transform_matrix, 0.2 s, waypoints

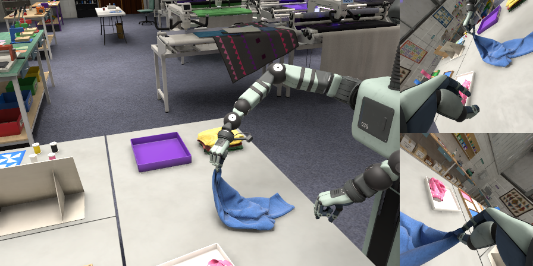R 655 -173 199, 20 18 -96, 73 63 27, 0, tips 12 33 103, 15 45 104, 5 38 52, -8 36 47. L 467 217 222, 7 -5 -100, -83 56 -9, 13, tips 13 -21 104, 13 -58 105, 6 -36 62, -8 -34 55. Base. Camera 1043 870 893, -26 -86 -44, -95 30 -3
right matrix: -0.657 0.726 0.204 0.655 0.754 0.632 0.180 -0.173 0.002 0.272 -0.962 0.199; gripper: 0.000; thumb: 0.012 0.033 0.103; index: 0.015 0.045 0.104; middle: 0.005 0.038 0.052; ring: -0.008 0.036 0.047
left matrix: -0.558 -0.827 0.073 0.467 -0.830 0.556 -0.049 0.217 0.000 -0.088 -0.996 0.222; gripper: 0.013; thumb: 0.013 -0.021 0.104; index: 0.013 -0.058 0.105; middle: 0.006 -0.036 0.062; ring: -0.008 -0.034 0.055
base: 0.000 0.000 0.000

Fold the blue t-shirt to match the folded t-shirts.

right matrix: -0.603 0.769 0.211 0.665 0.798 0.583 0.156 -0.180 -0.003 0.262 -0.965 0.182; thumb: 0.014 0.044 0.099; index: 0.016 0.036 0.100; middle: 0.005 0.038 0.053; ring: -0.008 0.035 0.047
left matrix: -0.558 -0.827 0.073 0.467 -0.830 0.556 -0.050 0.217 0.000 -0.088 -0.996 0.222; thumb: 0.013 -0.021 0.105; index: 0.013 -0.057 0.105
